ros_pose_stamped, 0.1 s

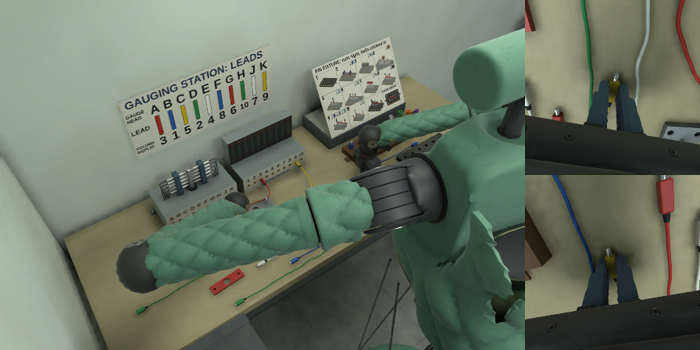R 644 -52 14, 0 0 -100, -97 -23 0, 11. L 492 497 16, 0 0 -100, 99 10 0, 11. Base. Camera -453 634 1332, 68 -17 -72, -29 -96 -5
right_pose: {position: {x: 0.6440, y: -0.0519, z: 0.0142}, orientation: {x: 0.785, y: -0.619, z: 0.001, w: 0.001}}
right_gripper: {position: 0.0108}
left_pose: {position: {x: 0.4925, y: 0.4967, z: 0.0155}, orientation: {x: 0.670, y: 0.742, z: -0.001, w: 0.002}}
left_gripper: {position: 0.0108}
base: {forward: 0.0000, left: 0.0000, turn_left: 0.000}

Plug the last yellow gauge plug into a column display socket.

right_pose: {position: {x: 0.6440, y: -0.0515, z: 0.0211}, orientation: {x: 0.785, y: -0.619, z: 0.002, w: 0.000}}
right_gripper: {position: 0.0000}
left_pose: {position: {x: 0.4925, y: 0.4967, z: 0.0216}, orientation: {x: 0.670, y: 0.742, z: -0.001, w: 0.002}}
left_gripper: {position: 0.0000}
